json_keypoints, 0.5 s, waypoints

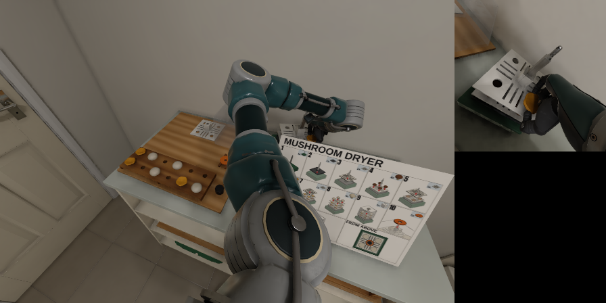R -35 -707 131, 0 0 -100, 31 -95 0, 22, tips 17 21 106, 17 72 108, 6 44 65, -10 42 58, -22 41 53. Base. Head -68 45. Camera 81 -82 614, 27 -65 -71, -93 -37 0
{"arm": {"points": [-35.5, -707.4, 251.0, -41.9, -687.5, 131.0, -28.8, -727.2, 131.0], "thumb": [16.8, 21.3, 106.4], "index": [17.0, 71.9, 108.0], "middle": [6.3, 44.3, 65.4], "ring": [-9.9, 41.6, 58.1], "little": [-21.8, 40.9, 53.2]}, "base": [0.0, 0.0, 0.000], "head": [-1.186, 0.785]}

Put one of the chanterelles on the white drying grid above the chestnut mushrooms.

{"arm": {"points": [-35.6, -707.4, 251.0, -42.3, -686.4, 131.0, -28.4, -728.4, 131.0], "thumb": [16.8, 20.1, 106.6], "index": [16.8, 74.2, 108.2], "middle": [6.3, 44.1, 64.8], "ring": [-10.0, 41.6, 58.0], "little": [-21.0, 40.7, 52.5]}}
